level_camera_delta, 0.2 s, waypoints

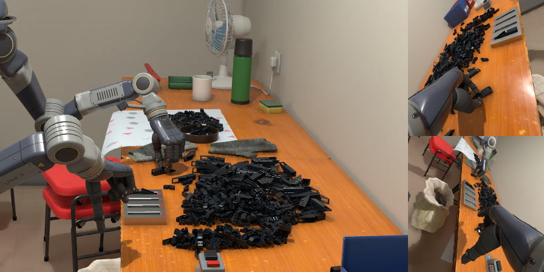R -159 533 1236, 25 97 6, 29 -14 95, 72, tips 15 -12 123, 16 105 124, 6 43 74, -9 40 67, -21 39 59. L -83 608 1739, 0 100 1, -67 -1 75, 4, tips 15 -33 125, 16 -60 126, 6 -44 74, -10 -40 66, -22 -39 60. Base. Camera 1377, 1 28 96, 100 -4 0

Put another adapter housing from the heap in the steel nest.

R500500500500500500501t500500500i500500500m500500500r500500500l500500500 L500498500500500500496t501494498i501507498m500500497r500500497l501500497 B500500500
